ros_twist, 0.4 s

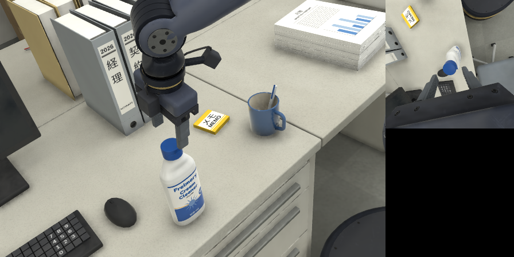R 593 70 256, 15 -14 -98, -69 70 -21, 61. Camera 438 601 706, 16 -75 -64, -98 -7 -17

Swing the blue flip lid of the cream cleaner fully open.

twist: {linear: {x: 0.014, y: -0.009, z: -0.078}, angular: {x: -0.01, y: 0.00, z: 0.02}}
gripper: {position: 0.057}
